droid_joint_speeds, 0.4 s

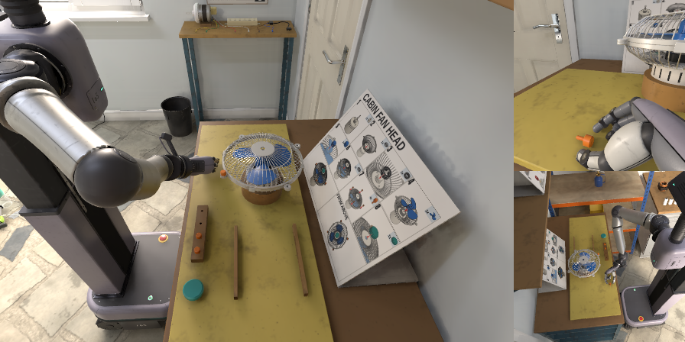R joints 83 45 41 126 -33 47 -4, 371 17 28, 5 77 -64, 100 -6 0, 16, tips 13 19 104, 13 59 105, 6 36 62, -8 34 56. Torso joints 847. Base. Camera 484 -657 630, 4 72 -69, 100 -5 1

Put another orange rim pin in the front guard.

[-0.01, -0.03, 0.01, -0.02, 0.01, 0.01, 0.00, 0.79, -0.002, 0.003, -0.001, 0.000, 0.000, 0.000, 0.000, 0.000, 0.000, 0.000, 0.000, 0.000, 0.000, 0.000, 0.000, 0.000]
